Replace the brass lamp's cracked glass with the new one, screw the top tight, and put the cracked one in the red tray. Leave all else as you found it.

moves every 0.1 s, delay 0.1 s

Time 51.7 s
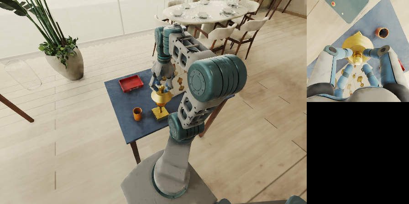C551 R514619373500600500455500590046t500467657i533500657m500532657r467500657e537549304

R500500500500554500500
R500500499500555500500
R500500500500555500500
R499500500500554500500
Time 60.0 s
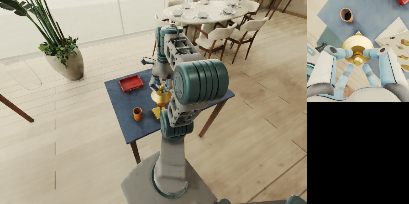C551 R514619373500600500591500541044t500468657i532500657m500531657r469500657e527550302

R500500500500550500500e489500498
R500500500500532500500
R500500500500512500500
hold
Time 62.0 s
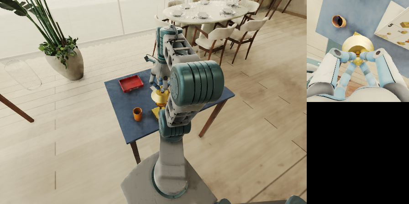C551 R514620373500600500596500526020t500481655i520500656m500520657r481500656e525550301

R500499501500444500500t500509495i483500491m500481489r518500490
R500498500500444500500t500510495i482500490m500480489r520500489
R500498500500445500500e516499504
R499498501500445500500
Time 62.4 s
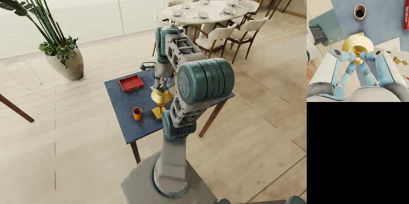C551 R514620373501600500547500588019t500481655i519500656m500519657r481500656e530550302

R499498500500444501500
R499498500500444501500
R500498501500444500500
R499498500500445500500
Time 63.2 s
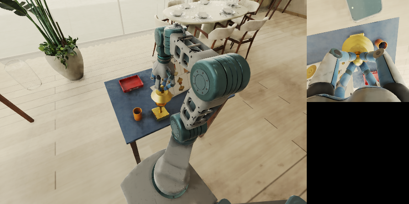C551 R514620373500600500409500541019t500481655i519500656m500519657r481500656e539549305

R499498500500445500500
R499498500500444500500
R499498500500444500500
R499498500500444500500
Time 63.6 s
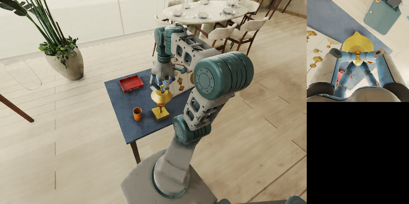C551 R514620373500600500408500461019t500481655i519500656m500519657r481500656e541549306

R499498500500444500500
R499498500501445500500
R500498500501445500500
R500498500500448500500
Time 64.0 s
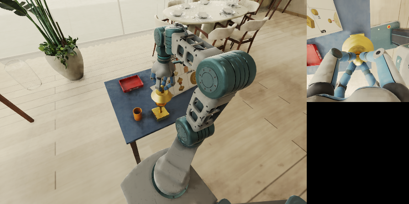C551 R514620373500600500465500406019t500481655i519500656m500519657r481500656e543549307

R499498500500467500500
R500498500500488500500
hold
Rt500508496i485500492m500484491r516500491
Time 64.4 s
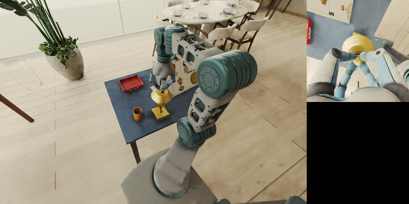C551 R514620373500600500505500400019t500481655i519500656m500519657r481500656e544549307

Rt500504498i491500496m500490495r509500495
Rt500501500i497500499m500497499r503500499
R499499500500502500500t500499500i501500500m500501500r499500500
R499499500500506500500t500497500i503500500m500503500r497500500
R500499500500513500500t500495500i504500500m500504500r495500500
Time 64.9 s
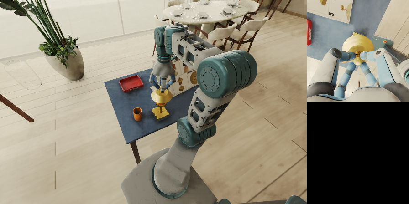C551 R514619373500600500502500400023t500479656i521500657m500522657r479500657e544549307

R500500499500529500500t500489501i511500500m500512500r489500500
R500500499500545500500m500510500e501500499
R500500500500553500500t500494501
R501500500500554500500t500498501i503500501r496500501
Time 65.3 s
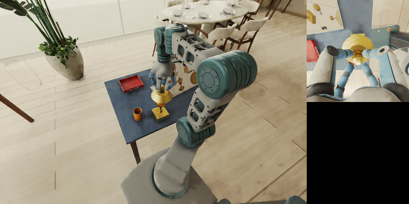C551 R514619373500600500454500411043t500469657i531500657m500531657r470500657e544549307

R500500500500554500500t500499501
R499500500500555500500
R500500500500555500500
R500500500500554500500
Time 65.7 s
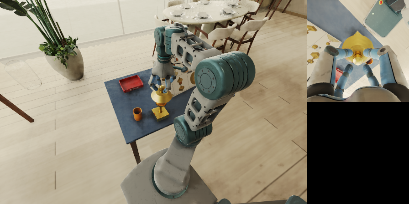C551 R514619373500600500404500471046t500468658i533500658m500533657r467500658e542549306

R500500500499554500500
R500500500499554500500
R500500500500554500500
R500500500500554500500e496501498
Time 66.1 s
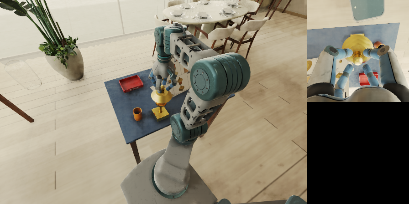C551 R514619373500600500413500549046t500468658i533500658m500533657r467500658e539549305

R500500500500554500500
R500500500500555500500
R499500500500555500500
R500499500500554500500
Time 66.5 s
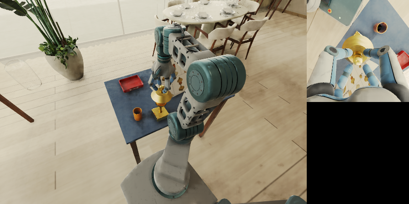C551 R514619373500600500475500597046t500468658i533500658m500533657r467500658e536549304

R501500500500554500500
R500500500500554500500
R499500500500554500500
R500500500500554500500e490500498
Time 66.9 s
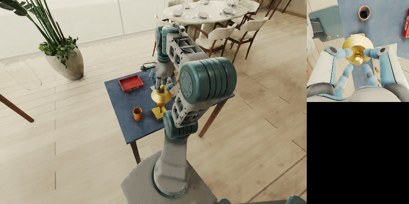C551 R514619373500600500552500586046t500468658i533500658m500533657r467500658e531550303

R500500500500554500500
R500500500500554500500
R499500500500554500500
R500499500500551500500
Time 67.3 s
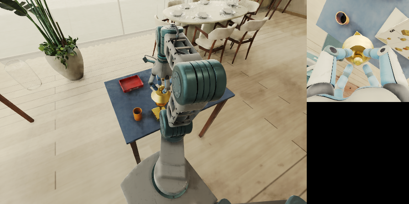C551 R514619373500600500597500523046t500468658i533500658m500533657r467500658e526550302

R500499500500532500500
R500500500500512499500
hold
hold
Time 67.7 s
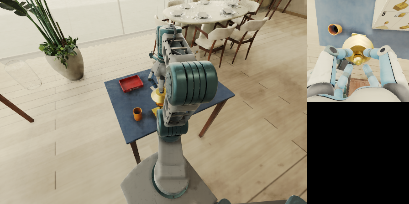C551 R514619373500600500599500483046t500468658i533500658m500533657r467500658e522550301

Rt500506500i493500500m500495500r506500500
Rt500512500i487500500m500489500r512500500
Rt500513500i487500500m500489500r513500500
Rt500513500i487500500m500488500r513500500
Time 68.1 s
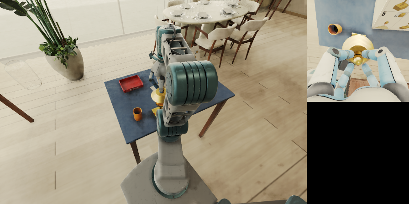C551 R514619373500600500599500484032t500476658i525500658m500527657r474500658e522550301

Rt500506500i494500500m500489500r506500500
Rt500503498i495500497m500497498r505500497
Rt500509494i486500492m500488493r514500492
Rt500514491i478500487m500481488r522500487
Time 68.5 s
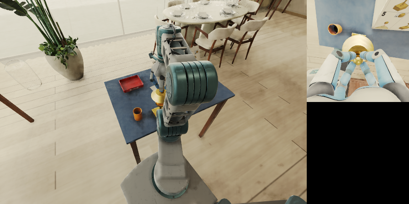C551 R514619373500600500599500484022t500480658i520500658m500522658r479500658e522550301

Rt500515492i477500487m500479488r523500487
R500499500500497500500
R500499500500491500500
R500499500500476501500e511500500
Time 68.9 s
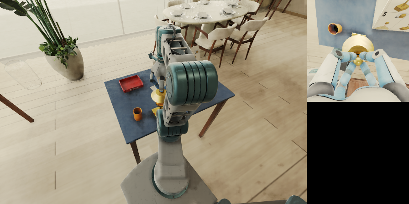C551 R514620373500600500599500487020t500482657i519500657m500520657r480500657e522550301

R500499500500461501500
R501499500500450500500
R500499500501446500500
R500499500500445500500
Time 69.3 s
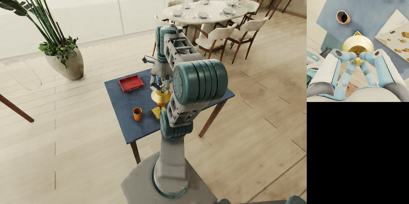C551 R514619373500600500589500545019t500482657i519500657m500520657r480500657e527550302

R500499501500445500500
R500499501500444500500
R500499501500444501500
R500499501500445500500
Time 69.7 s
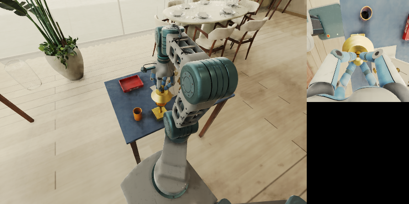C551 R514619373500600500528500596019t500482657i519500657m500520657r480500657e532550303

R500499501500445500500
R500499501500444500500e512499505
R499499501500444500500
R499499501500445500500
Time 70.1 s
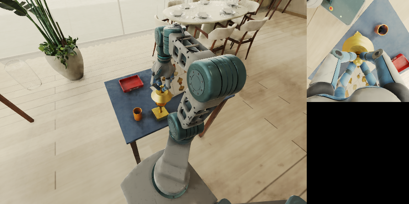C551 R514619373500600500449500586019t500482657i519500657m500520657r480500657e537549304

R499499501500445500500
R499499500500444500500
R499499500500444500500
R499499501500444500500
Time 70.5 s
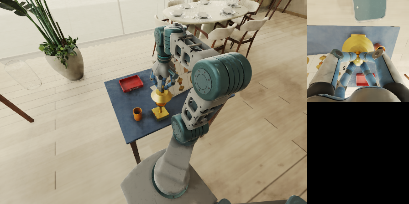C551 R514619373500600500402500522019t500482657i519500657m500520657r480500657e540549306

R498499500500444500500
R499499500500444500500
R499499500500444500500
R499498500500445500500
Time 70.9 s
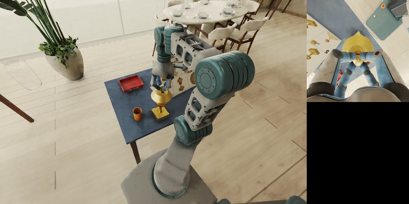C551 R514619373500600500418500443019t500482657i519500657m500520657r481500657e542549306

R499498500500445500500
R499499500500444500500
R500499499500448500500
R500499500500467501500
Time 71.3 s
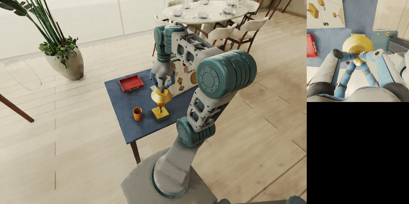C551 R514619373501600500485500401019t500482657i519500657m500520657r480500657e543549307

hold
hold
Rt500511495i481499490m500483491r519499490
R500498499t500509496i484499492m500487493r515499492
R500491500500503500500i484499492r515499492
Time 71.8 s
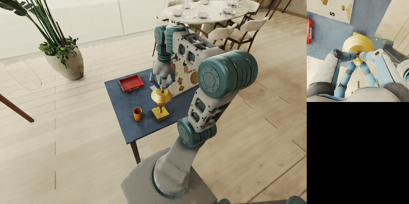C551 R514618373500600500504500400019t500482657i519500657m500520657r480500657e544549307

R501484500500506500500i484499492r516499492
R508480503500507500500i484499492r516499492
R517481507500507500500i484499492r516499492
R529492512500507500500t500510495i482499490m500484492r518499491
